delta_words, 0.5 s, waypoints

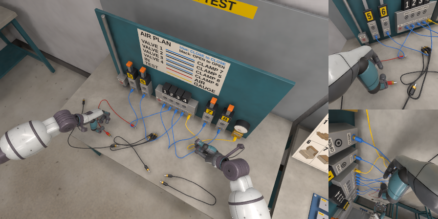R 124 1014 349, -75 3 66, 3 100 -1, 8, tips 24 38 133, 26 79 136, 9 54 93. L -366 1081 474, 26 95 -15, -41 -3 -91, 8, tips 24 -38 133, 26 -79 136, 9 -54 93. Base. Camera 1949, -3 88 47, 100 3 0

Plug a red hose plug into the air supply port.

R right 0 open 1t500499500i500500500m500500499 L left 17 down 26 near 6 tipaway 2 cw 7 tipright 2t500500500i500500500m500500500 B500500500
